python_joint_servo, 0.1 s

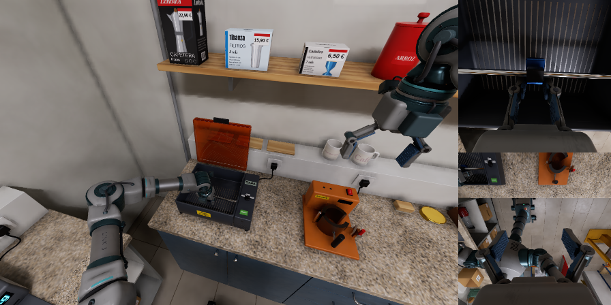R joints 160 24 -128 66 -34 115 -147, 401 -211 1489, 0 0 -100, 0 -100 0, 96. L joints 99 45 -113 100 -99 65 -125, 542 235 970, 22 0 -98, -4 -100 -1, 29. Torso joints 428. Base. Camera 77 21 1740, 73 17 -66, 23 -97 0
right.servo_j([2.800, 0.416, -2.241, 1.157, -0.592, 2.002, -2.566])
right.gripper.move(0.096)
left.servo_j([1.723, 0.790, -1.971, 1.741, -1.722, 1.130, -2.185])
left.gripper.move(0.029)
torso.move(0.428)
base.move(0.000, 0.000, 0.000)

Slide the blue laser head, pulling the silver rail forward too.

right.servo_j([2.801, 0.417, -2.241, 1.159, -0.592, 2.001, -2.565])
left.servo_j([1.725, 0.798, -1.967, 1.746, -1.716, 1.127, -2.189])
left.gripper.move(0.044)
